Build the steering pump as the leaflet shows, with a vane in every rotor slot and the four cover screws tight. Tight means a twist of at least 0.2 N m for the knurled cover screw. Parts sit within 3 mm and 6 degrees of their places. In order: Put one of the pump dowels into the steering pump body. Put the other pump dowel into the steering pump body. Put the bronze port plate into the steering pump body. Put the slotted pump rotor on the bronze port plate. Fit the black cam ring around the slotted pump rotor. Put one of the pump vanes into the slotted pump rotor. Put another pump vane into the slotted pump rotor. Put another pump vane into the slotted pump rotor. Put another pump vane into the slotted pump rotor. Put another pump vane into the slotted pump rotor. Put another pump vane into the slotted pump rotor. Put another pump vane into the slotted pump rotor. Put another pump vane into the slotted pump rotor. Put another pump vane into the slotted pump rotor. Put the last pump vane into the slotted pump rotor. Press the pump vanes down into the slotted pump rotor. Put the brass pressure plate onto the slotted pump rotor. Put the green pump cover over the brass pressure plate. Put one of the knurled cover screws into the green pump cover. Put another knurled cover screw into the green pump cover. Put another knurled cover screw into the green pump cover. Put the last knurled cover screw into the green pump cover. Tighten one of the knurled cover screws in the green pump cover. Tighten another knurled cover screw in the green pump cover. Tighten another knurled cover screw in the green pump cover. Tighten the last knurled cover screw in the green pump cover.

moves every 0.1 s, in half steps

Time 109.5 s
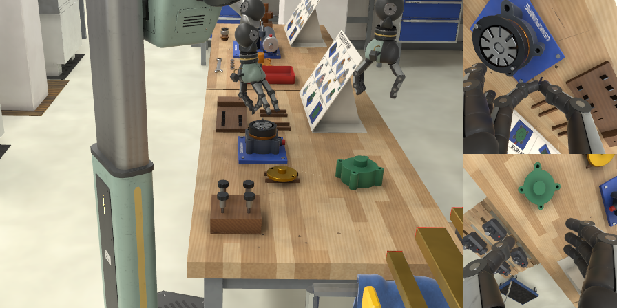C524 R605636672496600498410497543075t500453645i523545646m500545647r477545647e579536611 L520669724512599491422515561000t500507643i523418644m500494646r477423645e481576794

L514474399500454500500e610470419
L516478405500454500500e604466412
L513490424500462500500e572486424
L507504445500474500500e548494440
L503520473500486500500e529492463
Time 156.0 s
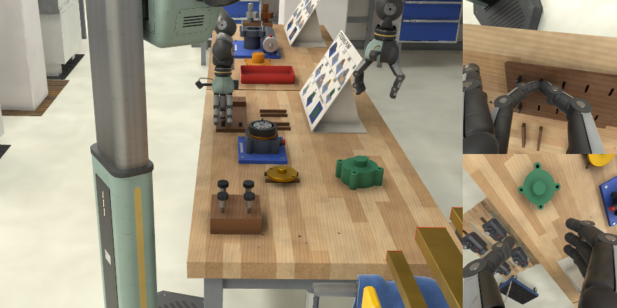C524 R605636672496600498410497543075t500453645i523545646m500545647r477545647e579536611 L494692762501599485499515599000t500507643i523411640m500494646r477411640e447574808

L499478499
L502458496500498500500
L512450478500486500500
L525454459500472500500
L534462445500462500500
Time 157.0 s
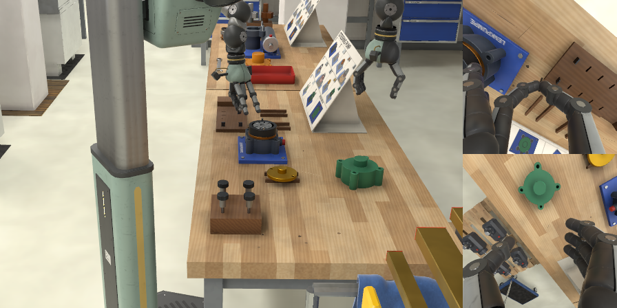C524 R605636672496600498410497543075t500453645i523545646m500545647r477545647e579536611 L509674740508599487447515584000t500507643i523413641m500494646r477413641e463573804

L539468435500452500500
L540470437500452500500e577500463
L542472436500452500500e580498457
L543472437500452500500e579498450
L541474438500454500500e578492446
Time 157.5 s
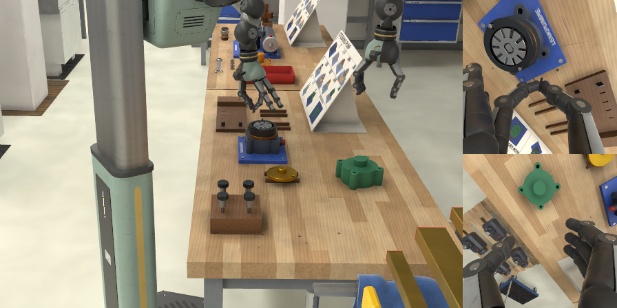C524 R605636672496600498410497543075t500453645i523545646m500545647r477545647e579536611 L521667723512599492416515552000t500507643i523413641m500494646r477413641e484574792

L540480443500456500500e577478442
L529492455500466500500e559484449
L520506468501476499500
L505524485
L497532497499498499500
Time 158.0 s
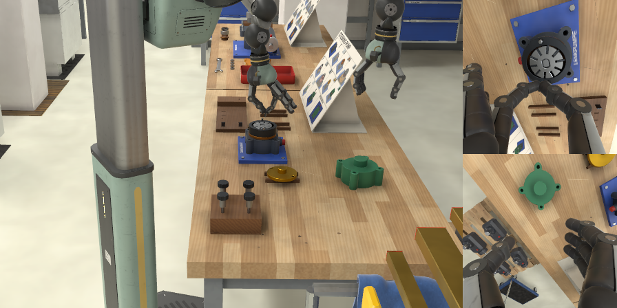C524 R605636672496600498410497543075t500453645i523545646m500545647r477545647e579536611 L528667712514599497405515527000t500507643i523413641m500494646r477413641e497573780

L496522501
hold
hold
hold
hold
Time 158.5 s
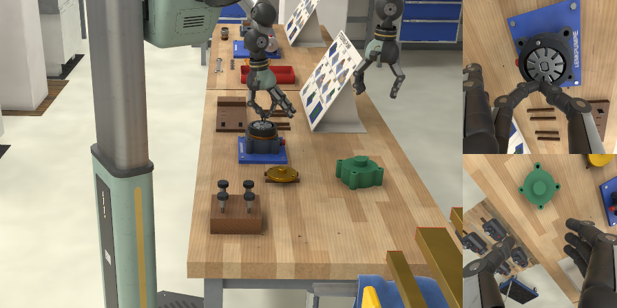C524 R605636672496600498410497543075t500453645i523545646m500545647r477545647e579536611 L528670712515599496405515527000t500507643i523413641m500494646r477413641e497575780

L496500501499498499500
L493500501496498498500
L493504501
L496506501t500473483m500543464
L497508500
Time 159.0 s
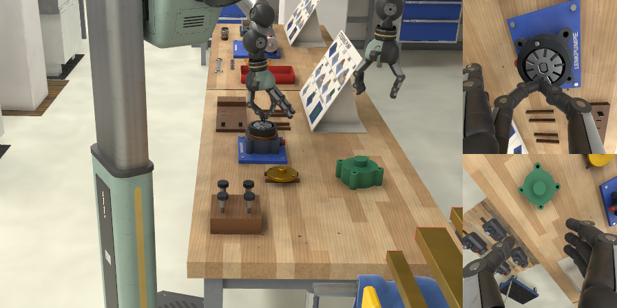C524 R605636672496600498410497543075t500453645i523545646m500545647r477545647e579536611 L528671712515599494405516526000t500507643i523413641m500494646r477413641e495576782

L499508499
L496506498
hold
L497498500
L497498500
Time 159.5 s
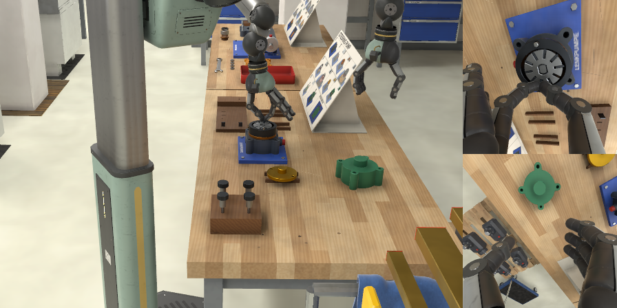C524 R605636672496600498410497543075t500453645i523545646m500545647r477545647e579536611 L528672712515599494405516526000t500507643i523413641m500494646r477413641e495577781

hold
hold
Lt500485492m500525485
Lt500501500m500501500
Lm500499500
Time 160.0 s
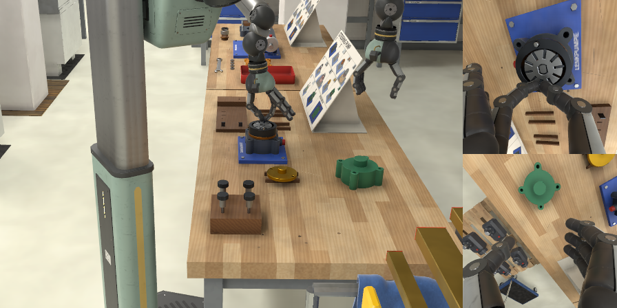C524 R605636672496600498410497543075t500453645i523545646m500545647r477545647e579536611 L528672712515599494405516526000t500509644i523413641m500493647r477413641e495577781

hold
Lt500500499
Lt500501499m500500499
Lt500505500i500499499m500496499r500499499
Lt500509501i500492494m500492500r500492494
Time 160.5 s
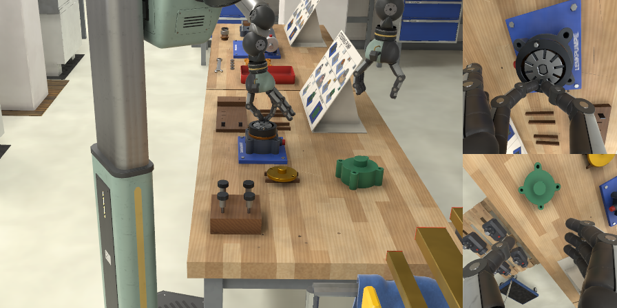C524 R605636672496600498410497543075t500453645i523545646m500545647r477545647e579536611 L528672712515599494405516526005t500512643i523413641m500490646r477413641e495577781

Li500488491r500488491
Lt500504501m500496501r500489492
L497488500i500492493r500491493
L497468503i500495496
L492464515500512500500i500496497r500497497
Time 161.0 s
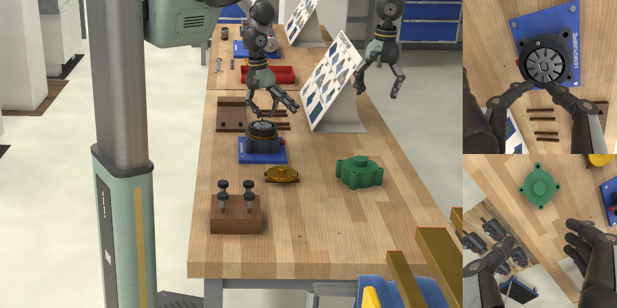C524 R605636672496600498410497543075t500453645i523545646m500545647r477545647e579536611 L528668712515599494405516527016t500518645i523399630m500484647r477399631e495575782

L480478534500530500500
L472498552501546499500e454478547
L465514566503560500500r500499499
L465522572500566500500
L464528573500568500500
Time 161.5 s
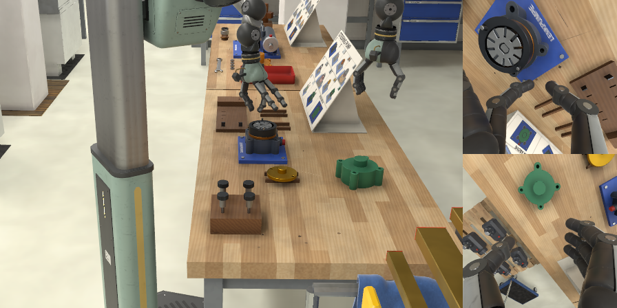C524 R605636672496600498410497543075t500453645i523545646m500545647r477545647e579536611 L520670728511599488431516570016t500518645i523398629m500484647r477398629e482570795

L463528576500568500500
L466526576500568500500e445484531
L469528576501568499500e456482523
L471534575501566499500
L472544565501556499500
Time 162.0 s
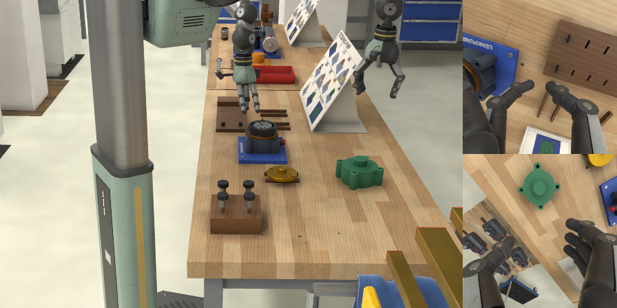C524 R605636672496600498410497543075t500453645i523545646m500545647r477545647e579536611 L512679749502599485485515598016t500518645i523398629m500484647r477398629e467567803

L479554543501538499500
L486558521501522501500
L494552505
L499536499
L500516497
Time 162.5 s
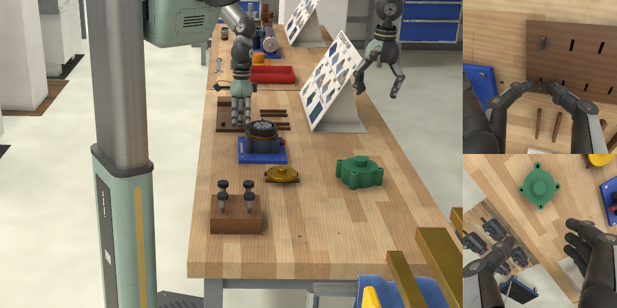C524 R605636672496600498410497543075t500453645i523545646m500545647r477545647e579536611 L510692753499599485499515599016t500517645i523398629m500484647r477398629e466574802

L499502499
hold
hold
L497498497t500498501m500504500
Lt500496501m500506500
L496498498t500496500
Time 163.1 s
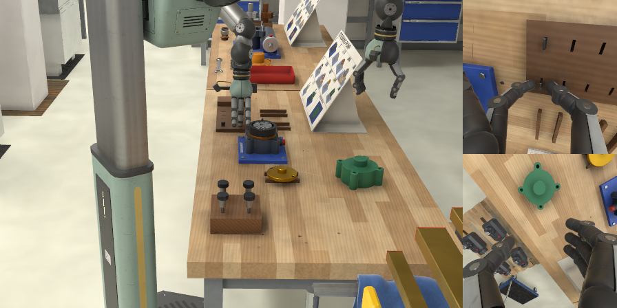C524 R605636672496600498410497543075t500453645i523545646m500545647r477545647e579536611 L509692753500599485499515599012t500516645i523398629m500487647r477398629e466574802

Lt500495500m500506500
Lt500494500m500506500
Lm500506500
Lt500495500
Lt500494497m500511495r500500501
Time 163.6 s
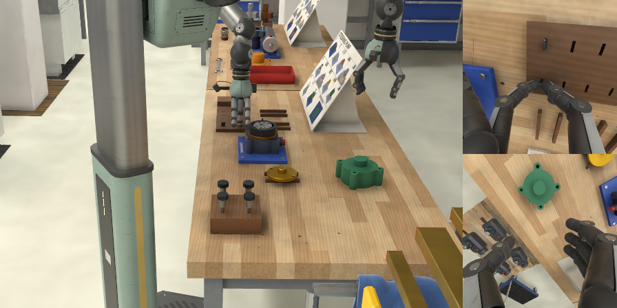C524 R605636672496600498410497543075t500453645i523545646m500545647r477545647e579536611 L509692753500599485499515599000t500510646i523398629m500493648r477398629e466574802

L499498499t500482490i500503502m500528482r500504504
Lt500472481i500506505m500542466r500506505
L499494499t500470480i500506505m500544463r500508506
L497472500i500506505r500507505e500480506
L497448497499502499500i500506505m500544463r500507505e497466508
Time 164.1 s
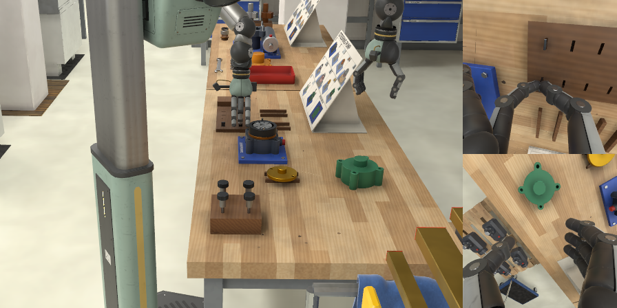C524 R605636672496600498410497543075t500453645i523545646m500545647r477545647e579536611 L509691753500599485499515599000t500508644i523403634m500494646r477405635e466572803

L502442485500514500500i500507505r500507504
L509448468500526500500i500506504r500507504
L517456453500538500500r500507504
L520466444500548500500i500504502r500507504
L522472440501550501500i500504502r500507504
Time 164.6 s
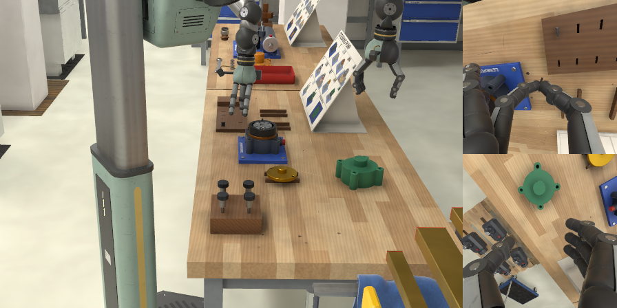C524 R605636672496600498410497543075t500453645i523545646m500545647r477545647e579536611 L512677744496599485526515595000t500508644i523412641m500494646r477416642e474565800

L523474439500550500500i500504502r500506503
L520476442500550500500i500505502e570482456
L519476443500550500500e569480451
L519478443500550500500i500505502e563480451
L519480443500550500500
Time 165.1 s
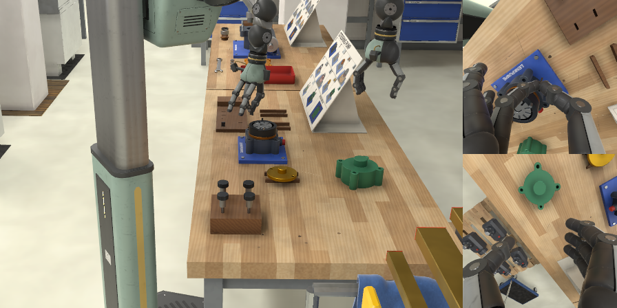C524 R605636672496600498410497543075t500453645i523545646m500545647r477545647e579536611 L518671727490599489567515572000t500508644i523419644m500494646r477422645e492560788

L519478443500552500500
L519478443500550500500
L515484451500542500500
L512492460500534500500
L506508476500520500500
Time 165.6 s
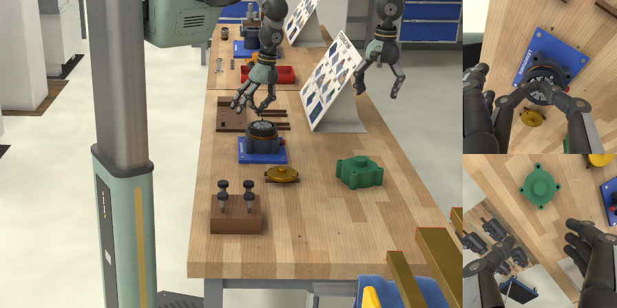C524 R605636672496600498410497543075t500453645i523545646m500545647r477545647e579536611 L523666714486599494590515540000t500508644i523421644m500494646r477422645e505556774

L500520492499508499500
L499516499
hold
hold
hold
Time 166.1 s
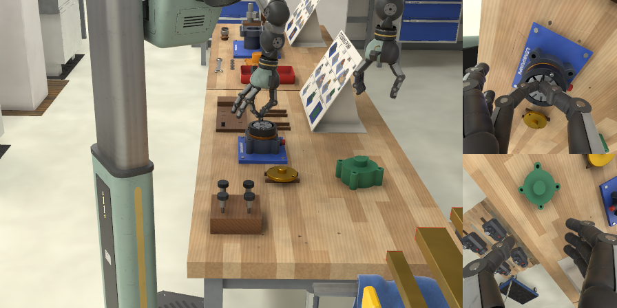C524 R605636672496600498410497543075t500453645i523545646m500545647r477545647e579536611 L524669712486599494593515534000t500508644i523421644m500494646r477422645e506559772

hold
hold
L497498503
L496498504
hold
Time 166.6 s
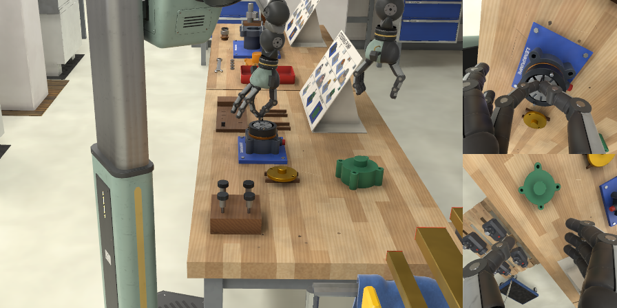C524 R605636672496600498410497543075t500453645i523545646m500545647r477545647e579536611 L524669712486599495593515534000t500508644i523421644m500494646r477422645e506558772

hold
hold
L499502501
L500506503499500501500
L498508504
L497508503
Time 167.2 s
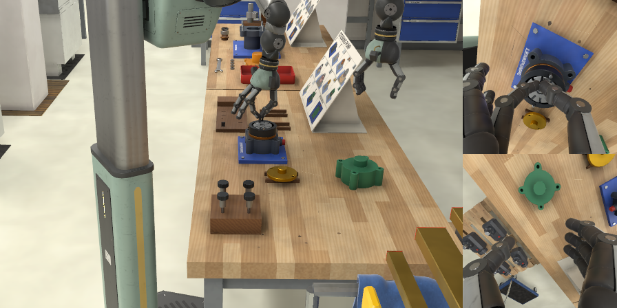C524 R605636672496600498410497543075t500453645i523545646m500545647r477545647e579536611 L524671713486599494593516534000t500508644i523421644m500494646r477422645e506559772

L497508500
L497508500
L497508500
Lt500472482i500501501m500545462r500501500
hold
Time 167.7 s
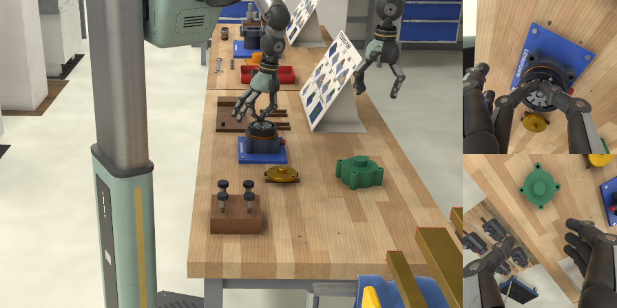C524 R605636672496600498410497543075t500453645i523545646m500545647r477545647e579536611 L524673713485599494593516534000t500508644i523421645m500494646r477422645e506561772

hold
Lt500485492m500526484
Lt500499500i500500499m500501500
Lt500501500m500499500
hold
Lt500501499i500499500m500501499
